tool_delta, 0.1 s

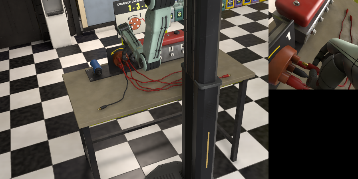R -128 948 1782, -45 89 2, 85 42 31, 3, tips 23 41 128, 24 71 130, 8 54 76, -13 52 67. Base. Camera 1074, -5 55 83, 100 9 0

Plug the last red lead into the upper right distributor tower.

R509501501500500500497t501508497i501493497m500499501r500499500 B500500500
